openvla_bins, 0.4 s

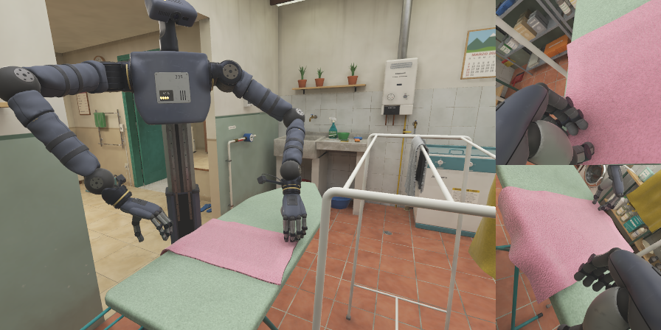R -286 215 784, 12 96 24, 98 -15 12, 60, tips 15 9 124, 21 84 125, 4 84 125, -13 85 122, -28 87 109. L 133 234 849, 3 97 23, 7 -23 97, 16, tips 16 -30 125, 21 -61 125, 4 -62 125, -12 -63 121, -28 -65 109. Camera 1323, -3 -97 -23

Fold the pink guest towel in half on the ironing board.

128 128 128 128 128 128 160 128 128 128 128 128 128 128 128 128 128 128 128 128 128 128 132 114 115 128 128 128 38 128 126 128 128 129 127 127 128 129 128 132 128 128 132 128
